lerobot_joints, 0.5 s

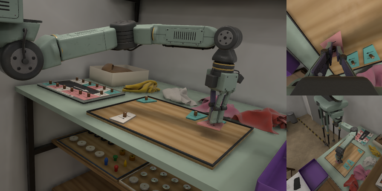R joints -8 104 90 78 77 92 -59, 732 -315 72, 0 0 -100, 21 98 0, 10. Torso joints 541. Base. Camera 97 -746 319, 60 76 -26, 80 -60 9
{"j1.pos": -7.7, "j2.pos": 103.6, "j3.pos": 90.3, "j4.pos": 77.8, "j5.pos": 76.9, "j6.pos": 92.4, "j7.pos": -58.5, "grip.pos": 9, "t1.pos": 541.3, "forward.pos": 0.0, "left.pos": 0.0, "turn_left.pos": 0.0}

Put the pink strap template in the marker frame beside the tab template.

{"j1.pos": -31.9, "j2.pos": 105.3, "j3.pos": 85.2, "j4.pos": 101.4, "j5.pos": 74.1, "j6.pos": 91.6, "j7.pos": -58.1, "grip.pos": 6, "t1.pos": 541.3, "forward.pos": 0.0, "left.pos": 0.0, "turn_left.pos": 0.0}
